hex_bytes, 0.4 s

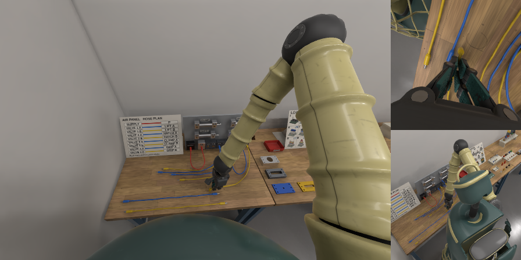R 122 750 326, -2 100 -1, -19 1 98, 6. Head 6 43. Camera 812, 0 68 73, 100 0 0

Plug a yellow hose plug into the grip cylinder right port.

A889468897F580B76AFFF800800
